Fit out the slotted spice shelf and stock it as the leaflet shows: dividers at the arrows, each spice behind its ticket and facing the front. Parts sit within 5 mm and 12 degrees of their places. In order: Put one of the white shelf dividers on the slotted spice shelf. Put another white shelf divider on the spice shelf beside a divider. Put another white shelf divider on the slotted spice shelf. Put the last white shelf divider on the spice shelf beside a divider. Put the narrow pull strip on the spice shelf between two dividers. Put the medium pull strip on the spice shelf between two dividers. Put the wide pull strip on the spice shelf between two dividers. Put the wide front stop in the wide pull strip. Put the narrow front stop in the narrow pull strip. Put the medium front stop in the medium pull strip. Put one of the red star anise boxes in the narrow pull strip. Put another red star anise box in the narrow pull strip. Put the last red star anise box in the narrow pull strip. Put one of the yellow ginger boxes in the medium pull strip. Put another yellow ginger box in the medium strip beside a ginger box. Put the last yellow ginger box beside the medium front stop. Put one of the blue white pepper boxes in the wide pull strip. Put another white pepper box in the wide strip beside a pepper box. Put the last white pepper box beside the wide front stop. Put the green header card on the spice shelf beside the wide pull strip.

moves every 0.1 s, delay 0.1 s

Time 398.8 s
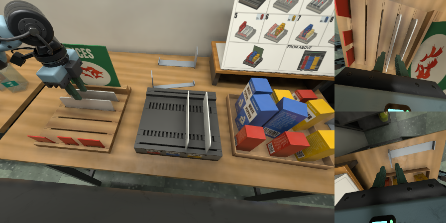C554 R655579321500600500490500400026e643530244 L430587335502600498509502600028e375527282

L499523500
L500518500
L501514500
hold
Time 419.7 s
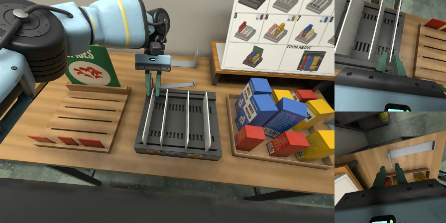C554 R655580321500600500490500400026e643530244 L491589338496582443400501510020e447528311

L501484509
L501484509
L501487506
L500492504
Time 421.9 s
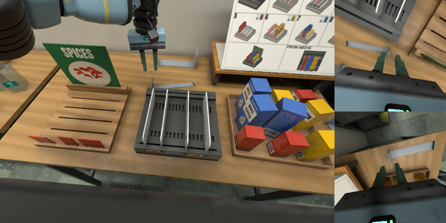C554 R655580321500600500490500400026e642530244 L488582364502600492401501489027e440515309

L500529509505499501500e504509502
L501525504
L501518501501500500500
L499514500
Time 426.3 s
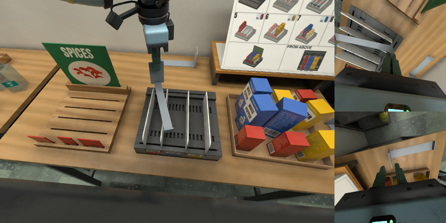C554 R655579321500600500490500400026e643530244 L496564340502600499483501599003e428502303

L503501490499516500500
L503504492499513500500
L502507494500510500500
L501509497500506500500
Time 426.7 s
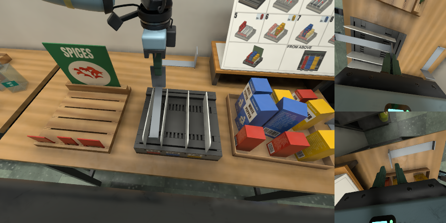C554 R655579321500600500490500400026e642530244 L497565336501600498506502600003e427503304

L501510499
L500507500
hold
hold
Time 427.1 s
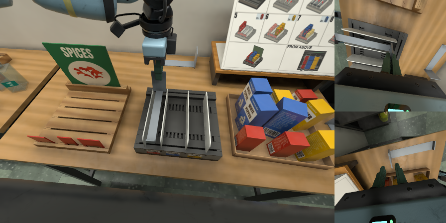C554 R655579321500600500490500400026e642530244 L497568336501600498509502600003e427505305

hold
L500501500
L500503500
L500505500
L500506500
L500506500
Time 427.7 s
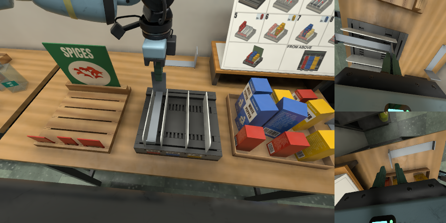C554 R655579321500600500490500400026e643530244 L497570336501600498509502600003e427506305

L500506500e500499500
L500506500
L500505500
L500506500
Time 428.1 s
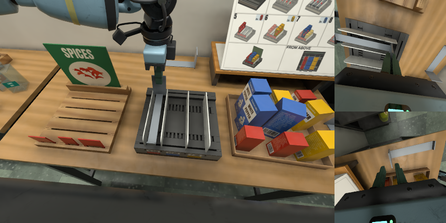C554 R655580321500600500490500400026e643531245 L497573336501600498509502600003e427507305

L500505500
L500506499
L500506500
L500506500
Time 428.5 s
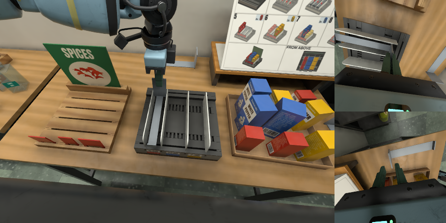C554 R655580321500600500490500400026e643531245 L497576336501600498509502600003e427508306

L500505500500501499500
L500505500
L500505500
L500506500
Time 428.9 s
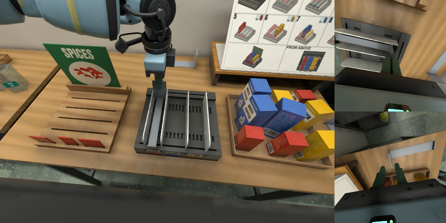C554 R655580321500600500490500400026e643531245 L497578336502600498510502600003e427509306

L500506500
L500505500
L500505500
L500506500
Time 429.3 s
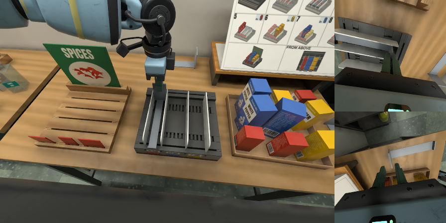C554 R655580321500600500490500400026e642531245 L497580336502600498510501600003e427510307

L500506500
L500505500
L500505500
L501505500
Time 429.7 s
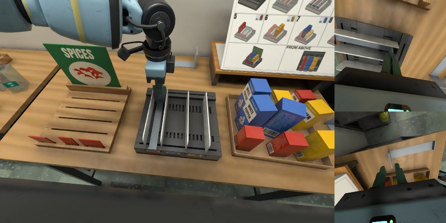C554 R655580321500600500490500400026e642531245 L497583336502600498510502600003e427512307

L501504500
hold
L500500500
hold
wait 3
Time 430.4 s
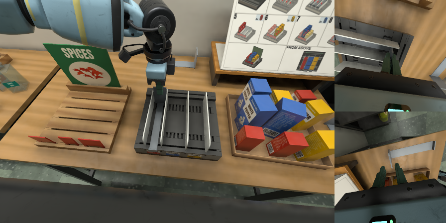C554 R655580321500600500490500400026e643531245 L497584336502600498510501600003e427512307

hold
L500500500500500500519
hold
hold
hold
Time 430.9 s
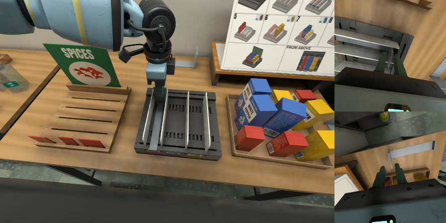C554 R655580321500600500490500400026e642531245 L497584336502600498510501600022e427512307

L500498500
L500493500
L499486500
L499477500
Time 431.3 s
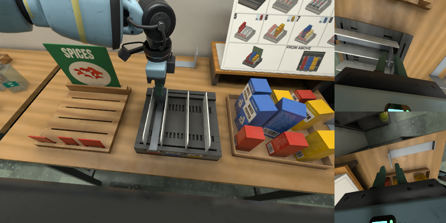C554 R655580321500600500490500400026e642531245 L497582336502600498510502599022e427512307

L497470500500501500500
L491467498500503500500
L482470495500507500505
L469481491500512500500
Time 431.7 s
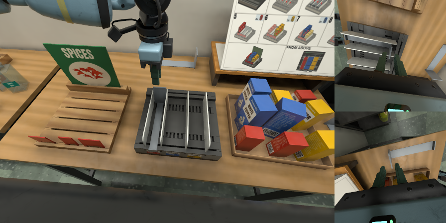C554 R655580321500600500490500400026e642531245 L494569335502600499513501599022e424507305

L459491489500516500500e461496487
L455496489500518501500
L455496488500518501500
L455496488500517500500
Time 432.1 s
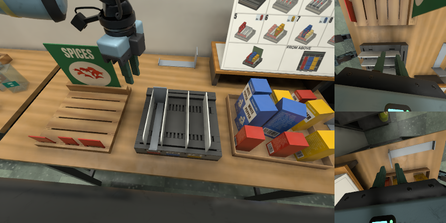C554 R655580321500600500490500400026e643531245 L476565331501600499537501593027e409505299

L456496489500517500500
L457496490499517501500e465505478
L461496490499515501500
L468497491500512501500
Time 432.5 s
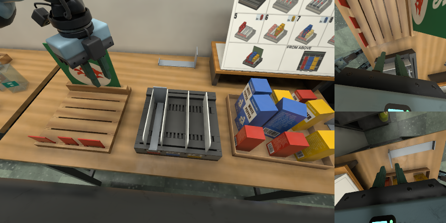C554 R655580321500600500490500400026e643530244 L457563326501600498560501580027e391507290

L475498494500510501500
L483499496499507500500
L490500498499504500500
L496500499
